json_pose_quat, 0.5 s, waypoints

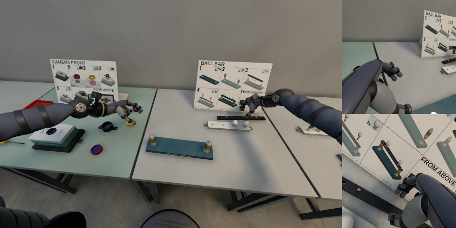R 698 -344 55, -1 11 -99, 99 13 1, 42, tips 15 18 124, 23 75 126, 7 75 125, -10 41 66, -22 38 59. L 505 231 136, -3 -76 -65, -100 5 0, 61, tips 15 -9 124, 24 -85 125, 6 -84 125, -10 -40 66, -21 -39 60. Camera 130 12 556, 70 10 -71, 14 -99 0
{"right": {"position": [0.698, -0.344, 0.055], "rotation": [0.038, -0.660, -0.750, -0.037], "gripper": 0.042, "thumb": [0.015, 0.018, 0.124], "index": [0.023, 0.075, 0.126], "middle": [0.007, 0.075, 0.125], "ring": [-0.010, 0.041, 0.066], "little": [-0.022, 0.038, 0.059]}, "left": {"position": [0.505, 0.231, 0.136], "rotation": [0.301, 0.628, -0.657, 0.288], "gripper": 0.061, "thumb": [0.015, -0.009, 0.124], "index": [0.024, -0.085, 0.125], "middle": [0.006, -0.084, 0.125], "ring": [-0.010, -0.040, 0.066], "little": [-0.021, -0.039, 0.060]}}

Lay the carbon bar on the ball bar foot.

{"right": {"position": [0.697, -0.344, 0.016], "thumb": [0.014, 0.018, 0.124], "index": [0.023, 0.076, 0.126], "middle": [0.006, 0.075, 0.125], "little": [-0.021, 0.039, 0.058]}, "left": {"rotation": [0.301, 0.628, -0.658, 0.288], "thumb": [0.015, -0.009, 0.125], "little": [-0.022, -0.040, 0.059]}}
